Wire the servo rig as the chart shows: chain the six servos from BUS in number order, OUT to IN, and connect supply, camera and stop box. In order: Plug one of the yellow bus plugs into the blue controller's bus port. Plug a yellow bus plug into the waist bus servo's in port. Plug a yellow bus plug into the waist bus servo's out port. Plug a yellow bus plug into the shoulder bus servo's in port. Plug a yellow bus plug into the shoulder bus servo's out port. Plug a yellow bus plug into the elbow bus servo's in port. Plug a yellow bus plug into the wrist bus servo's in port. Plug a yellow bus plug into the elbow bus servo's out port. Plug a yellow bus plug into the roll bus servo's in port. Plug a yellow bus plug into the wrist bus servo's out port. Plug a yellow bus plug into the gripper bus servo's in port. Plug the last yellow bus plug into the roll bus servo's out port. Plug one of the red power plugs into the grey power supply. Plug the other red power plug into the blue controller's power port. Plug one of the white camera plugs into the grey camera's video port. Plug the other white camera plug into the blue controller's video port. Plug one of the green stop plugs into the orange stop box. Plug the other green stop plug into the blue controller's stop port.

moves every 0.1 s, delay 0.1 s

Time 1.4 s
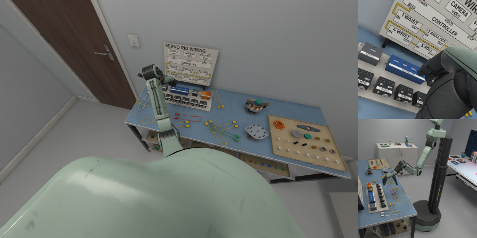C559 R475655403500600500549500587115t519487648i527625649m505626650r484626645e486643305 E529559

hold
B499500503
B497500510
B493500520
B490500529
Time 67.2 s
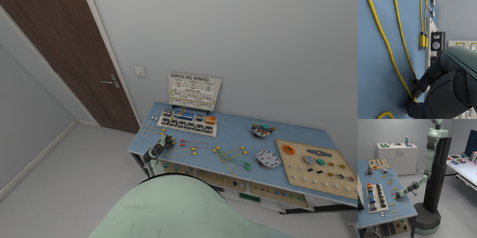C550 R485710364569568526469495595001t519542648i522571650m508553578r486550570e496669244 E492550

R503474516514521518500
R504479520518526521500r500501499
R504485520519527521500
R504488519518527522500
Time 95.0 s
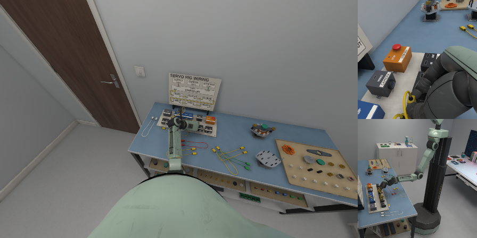C550 R528697403511576564596507475001t519541648i521569650m508554576r486552568e495660285 E492550

R500499498t501500500i501501500
R500496496i500501500
R499491493t500500499i500501500
R498481488t500498499i500502499
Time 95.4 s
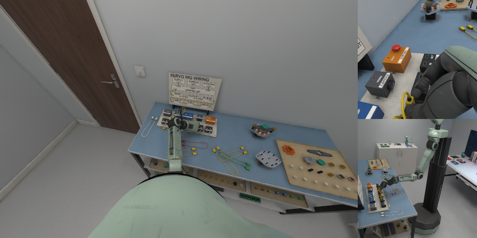C550 R528696401511576564596508475005t519539649i522571651m508554576r486552568e495660284 E492550

R496473483i500503500m500500501
R487469474500501500500t500499500i499503500m500499506r500498505
R476471465t500500501m500500507r500499506
R464481460500502500500i499501500m500499505r500499506
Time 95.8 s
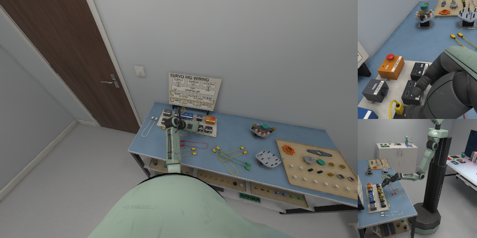C550 R524684391511576564596508474007t519538648i522574650m508553579r486551570e494662278 E492550

R454493460499503500500m500498505r500499506
R445500467499503499500m500498505r500498505
R440502477499503500500r500498504
R436502486499503500500m499500503
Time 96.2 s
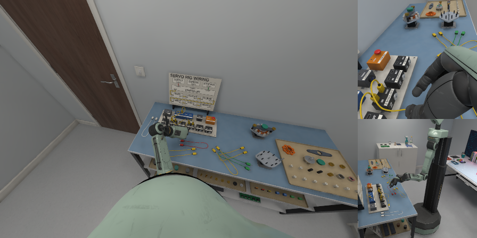C550 R503681376514576564595507470006t519538649i521575650m508551586r487549578e490665268 E492550

R434502493499503500500m499501502r500500501
R436508501499502500500r500500501
R440516509499502501500m500501502
R454524517499502501500
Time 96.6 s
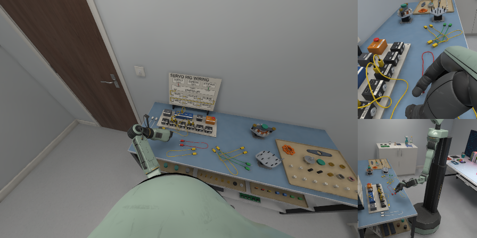C550 R475684373518576563594506466007t519538649i521575650m508552589r487548579e480663273 E492550

R469528523
R478528524499501501500
R483525522
R489519517
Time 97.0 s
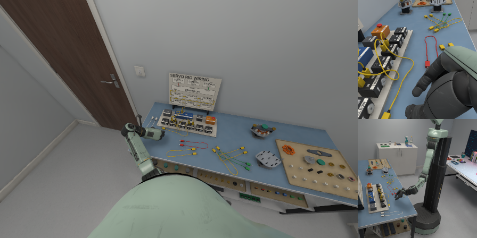C550 R462695383520576561593505463007t519538649i521575650m508552590r487548580e470656283 E492550

R495509508
hold
hold
hold
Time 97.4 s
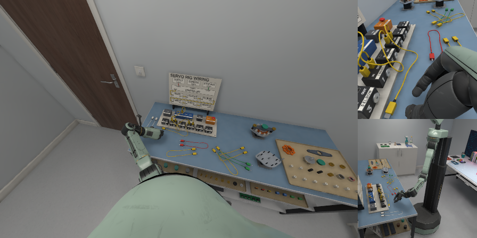C550 R460699386519577561593506463007t519538649i521575650m508552590r487548580e467653288 E492550

R501502505498489493500t500504500i500496500
R503503509496478486500t500505500i500495500
R503502508496474484500t500505500i500494500
R503501506496473484500t500501500i500498500
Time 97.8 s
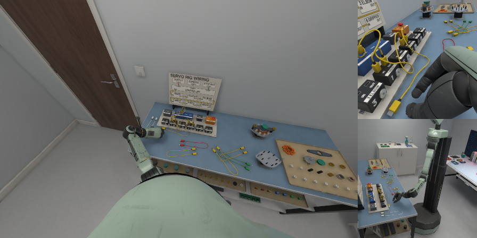C550 R461700388516577562598492484001t519541649i521571650m508552590r487548580e469655285 E492550

R503501506496472483500t501508497i502491497m500500498r500500499
R503501507496472483500t500501500i500498500m500501500r500500501
R503502506496472483500t500503499i500497499r500500499
R503501506497472483500t500509497i501491497m500500498r500500498
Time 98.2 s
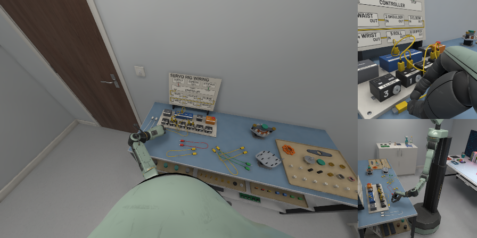C550 R462700392510578561591468526000t520546648i522566650m508553589r487548580e476661275 E492550

R503501505497472483500t500499501i500501501m500499500r501500500
R503501505497472483500t500501500i500499500r500500501
R502501505497472483500t500499500i500501500m500500498r500500498
R502501506496473484500t500499501i500502501m500501501r500500501
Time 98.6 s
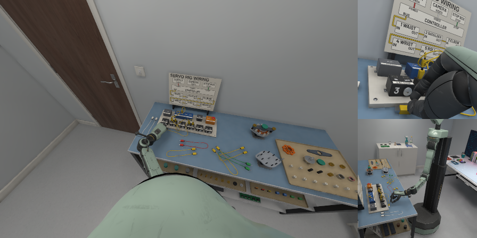C550 R463701394505581559561451562000t520547648i522564650m508552589r487548579e485666265 E492550

R502501505497476486500r500500501
R502500504498479488500m500500502
R502501504497481489500
R502500504498483490500
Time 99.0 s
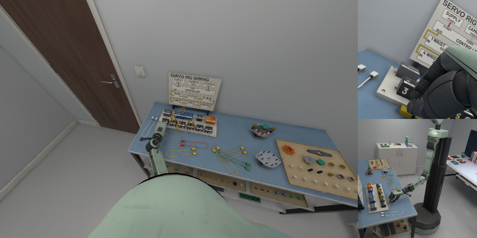C550 R463702396502583555525446580000t519545649i522567651m508553590r487548580e490667259 E492550

R501500503498486492500
R501500503498487492500
R501500503498486492500
R501500503498487493500
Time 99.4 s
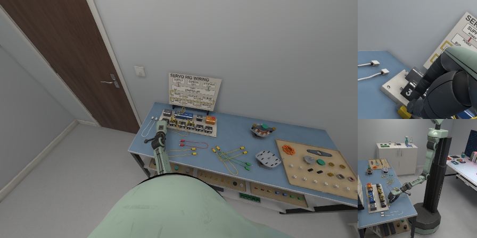C550 R464702397502585553499447585000t519545649i522567651m508552590r487548580e492667259 E492550

R501500503498487493500
R502501503498487492500
R502501503498487492500
R501501503498487492500
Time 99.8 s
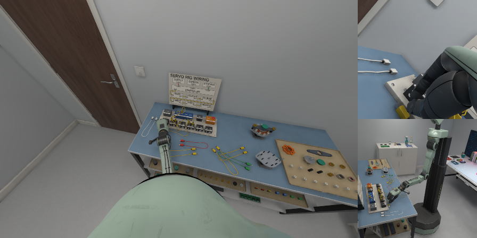C550 R464702398502586550476451584000t519545649i522567651m508552590r487548580e493667261 E492550

R501501504498486492500
R501501504497485491500
R501501504497485490500
R501502504497482489500
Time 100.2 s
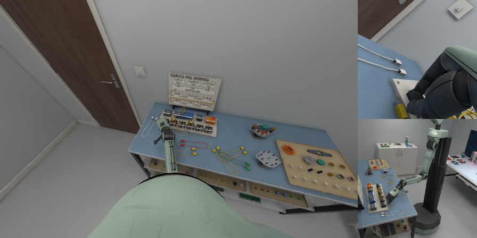C550 R465703400503588548452459578000t519545649i522567651m508552590r487548580e494666265 E492550

R501501506497479488500
R502502507496477486500
R502504508495475485500
R503508509496480488500
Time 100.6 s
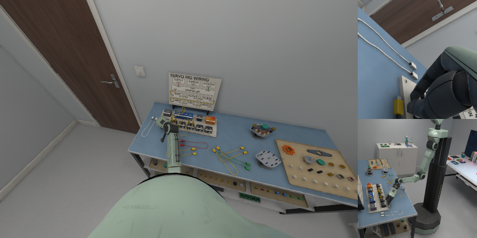C550 R465704402506589545423476558000t519545649i522567651m508552590r487548580e495664275 E492550

R503513509498490493500
R502512506499497498500
R502507502
R501507502499500500500
